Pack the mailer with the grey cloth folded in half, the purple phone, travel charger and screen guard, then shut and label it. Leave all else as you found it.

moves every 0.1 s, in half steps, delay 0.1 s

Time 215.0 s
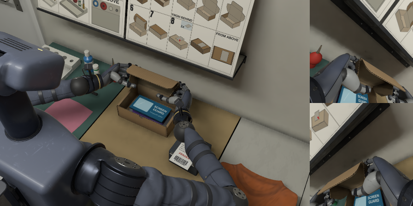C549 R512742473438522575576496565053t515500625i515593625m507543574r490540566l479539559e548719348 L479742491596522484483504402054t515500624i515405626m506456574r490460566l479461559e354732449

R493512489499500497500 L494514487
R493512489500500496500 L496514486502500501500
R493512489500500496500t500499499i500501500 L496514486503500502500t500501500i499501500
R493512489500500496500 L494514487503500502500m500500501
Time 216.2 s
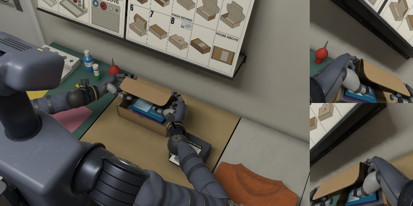C549 R507750466440526576576489564057t515498624i515596625m507544575r490540566l479539559e544725341 L475750484596526487483512402058t515502624i515402626m506456574r490460566l479461559e351739438

R494516494502500497500t500499500 L498520492503500499500t500501500
R493514496m499500500 L500518493502500501500
R495510497 L500514496
R497506501498500499500i499498500
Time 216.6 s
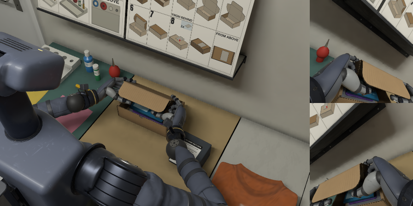C549 R506753464441527576576485563059t515497624i515598626m506544575r490540566l479539559e542728339 L474753482596527488483515403058t515503624i515404625m506457574r490460566l479461559e351741433

hold
hold
Ri499499500
Rm501500500
R501502498500496500500 L499504502
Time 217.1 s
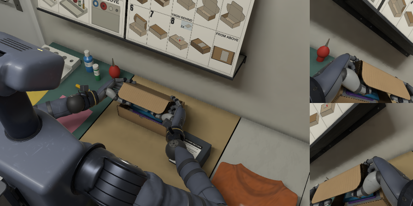C549 R506754464441528576576485564058t515497624i515597626m506544574r490540566l479539559e542728340 L474754482596527488483515403058t515503624i515404625m506457574r490460566l479461559e351742432

R504502498500492500500m501499501 L496502502i498501500
R506500497500488500500 L493502505
R506498497501484498500i500499499 L488500509
R504496500501482498500 L481500512
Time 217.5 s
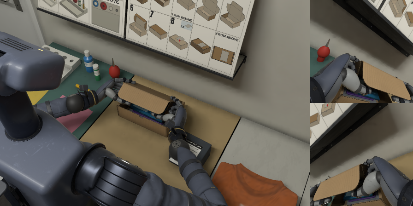C549 R507754463437528573572485568058t515497624i515597626m507543574r490540566l479539559e542728338 L473754482595527487483515403058t515503624i515404625m506457574r490460566l479461559e351741433

R504500500498484499500m499500500 L476498514i499500501m499500501
R505502499497488498500 L472496516501500503500i500500501
R504502498498492499500i500500501m499501500 L467494518501500505500m500500499
R503502499500496500500m500501500 L461490519502502508500m501500499
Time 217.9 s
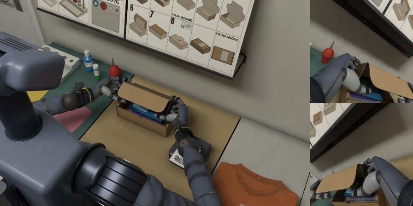C549 R508753463429529564563485576058t515497624i515597625m506543574r490540566l479539559e537733335 L468753485595528487483515403058t515503624i514403626m505456575r490460566l479461559e347739434

R501502498500498500500i499499501 L457488519503502511500t500497500i501501499
L467484513504502516500i501502499
L483480506504504521500t500494500i501505499
Ri499497500 L491472499505506524500t500494500e478412570
